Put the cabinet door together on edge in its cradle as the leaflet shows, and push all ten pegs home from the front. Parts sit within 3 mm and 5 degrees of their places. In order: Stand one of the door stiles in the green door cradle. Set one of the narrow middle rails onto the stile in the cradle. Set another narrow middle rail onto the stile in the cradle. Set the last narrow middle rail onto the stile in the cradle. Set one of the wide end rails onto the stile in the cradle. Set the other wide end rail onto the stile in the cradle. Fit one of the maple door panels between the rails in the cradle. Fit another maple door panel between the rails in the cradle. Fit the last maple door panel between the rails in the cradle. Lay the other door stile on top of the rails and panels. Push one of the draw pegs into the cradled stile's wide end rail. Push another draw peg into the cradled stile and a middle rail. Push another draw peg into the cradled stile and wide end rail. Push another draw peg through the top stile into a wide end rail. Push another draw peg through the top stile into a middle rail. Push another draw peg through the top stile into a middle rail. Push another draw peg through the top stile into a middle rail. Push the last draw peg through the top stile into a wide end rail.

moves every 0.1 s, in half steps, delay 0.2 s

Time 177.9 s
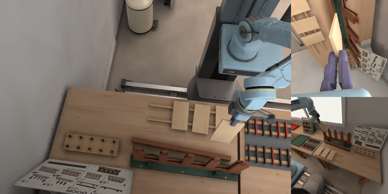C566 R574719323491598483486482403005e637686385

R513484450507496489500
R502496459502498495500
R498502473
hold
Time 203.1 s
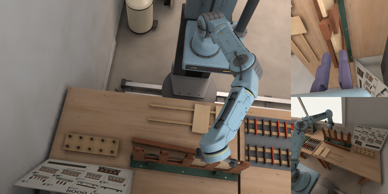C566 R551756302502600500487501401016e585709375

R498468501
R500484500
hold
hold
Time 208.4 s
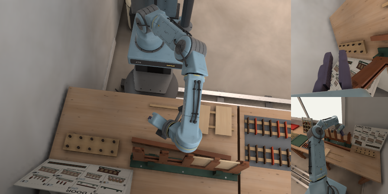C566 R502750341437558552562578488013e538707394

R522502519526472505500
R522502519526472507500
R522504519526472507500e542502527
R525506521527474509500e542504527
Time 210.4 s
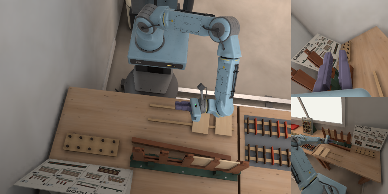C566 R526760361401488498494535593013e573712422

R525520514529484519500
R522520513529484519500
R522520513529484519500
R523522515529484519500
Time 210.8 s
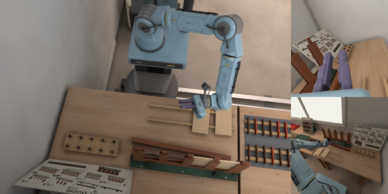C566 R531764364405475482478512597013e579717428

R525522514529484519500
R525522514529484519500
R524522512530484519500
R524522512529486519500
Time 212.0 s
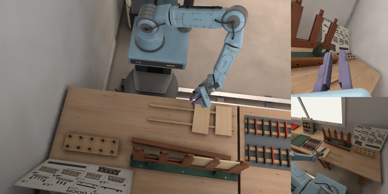C566 R547779374436467431459439567013e590725447

R525526516530484519500
R525526514530484519500
R523526515529484519500
R523526517529484521500
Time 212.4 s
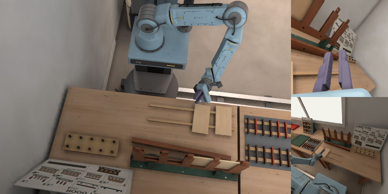C566 R553785377449475417462420547013e592725452

R525526516529484521500
R525526516529486519500
R525528516529486519500
R525528516530484519500e495482508
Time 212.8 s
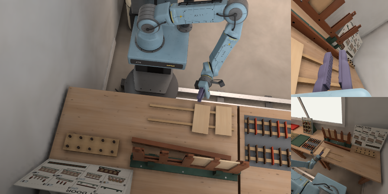C566 R558790381463487408472407524013e592723457

R523528517530484519500e493478505
R522528518529484519500
R524532519529484519500
R522544518528486517500
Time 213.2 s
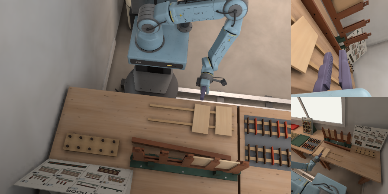C566 R563796384475503403485401501013e591719459

R520554514525488514500
R512554508514492510500
R503544503506496504500
R500526500
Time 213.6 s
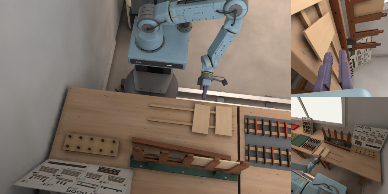C566 R567807388483517403496401484013e592722459

hold
hold
hold
R500516494
R500530487499500498500
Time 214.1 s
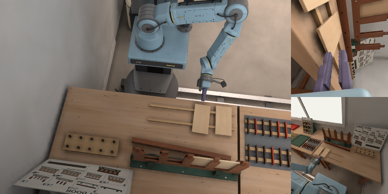C566 R567810388483518403497402483013e593725459

R498532484
R497520486
R497510486
R497504486
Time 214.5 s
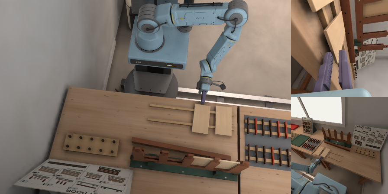C566 R567815385483517403496402483013e594731456

R497502486498500501500
R498500488496500500500
R499498492492500501500
R500496496488500502500
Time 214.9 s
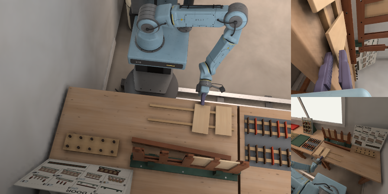C566 R566816382483516403496401484012e594733454

R501496497488500502500
R499498498490500502500
hold
hold
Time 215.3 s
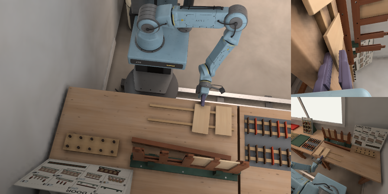C566 R566815381483508402497400493013e596738456

hold
R500500500500500500487
hold
hold
hold
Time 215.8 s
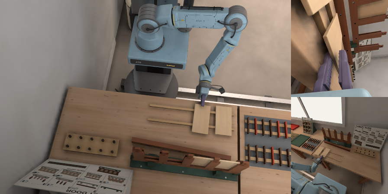C566 R566815381483507402497400494010e596738457

hold
hold
R500492500
R500478500
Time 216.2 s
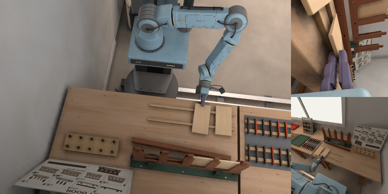C566 R566815381483507402497400493005e596738457

R500464500
R500456500
R500460500
R500470500498500501500
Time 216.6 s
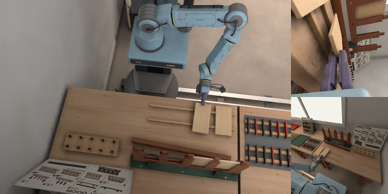C566 R566810381483507402497400493005e595731458

R500480500
hold
hold
hold
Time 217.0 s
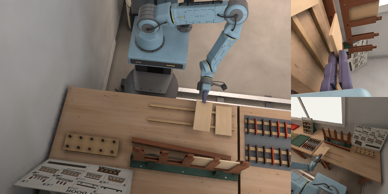C566 R566804381483506402497400494005e594727459

R504498516
R506498532
R505500537
R502500529
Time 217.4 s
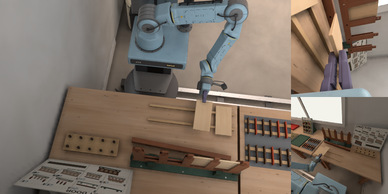C566 R567804383483506402498400494005e594727462

R502500516
hold
hold
hold
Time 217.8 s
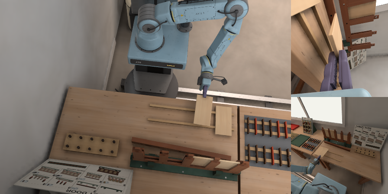C566 R567804389483506402497400494005e594726465

B500502500
B500509500
B499523500
B499538500
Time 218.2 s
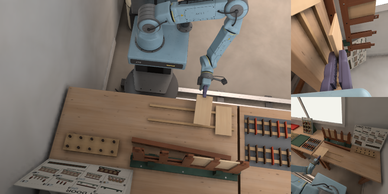C566 R568804388483506402497400494005e595726464

B500548500
B500551501
B500548501
B500539500
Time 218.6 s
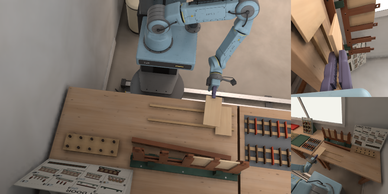C566 R584804386483506402498400494005e614726462

B500524500
hold
hold
hold
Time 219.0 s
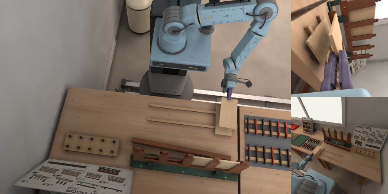C566 R599804385483506402498400494005e626726461

hold
hold
hold
R484486485506500498500
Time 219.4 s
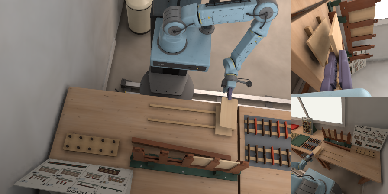C566 R598804385483506402498400494005e625726461

R468472467513502495500
R458464456517502494500
R455460453517502494500
R446452448521502492500
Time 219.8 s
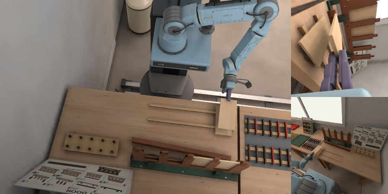C566 R594800380483513402495401488005e621717454

R440446441525502493500
R437444440525500493500
R438444442525500493500
R436442443524502491500
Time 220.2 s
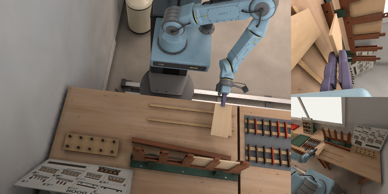C566 R583790368483530406490405472005e606697440

R435442445525502493500
R436442449527500492500
R436440449527500492500
R434438450527500492500
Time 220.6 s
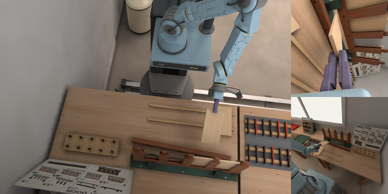C566 R569777356484548414485412454005e581677433

R434438454528500494500e394450503
R436440460526500495500e413462507
R437442462526498495500e453478511
R442444466526498495500e493494511
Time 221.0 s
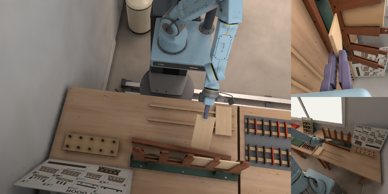C566 R554764345487565425481424438005e560666434

R445444472524498495500e514504503
R441440475524496495500e512506493
R436436477526496497500e497506482
R427432481531496497500
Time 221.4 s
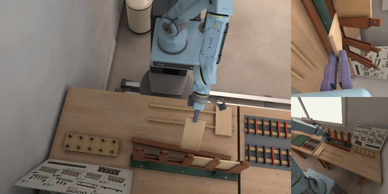C566 R542751338491578438480438424005e560666435

R424432486533496496500
R425430488531494497500
R424430490532494499500
R426432489532494499500
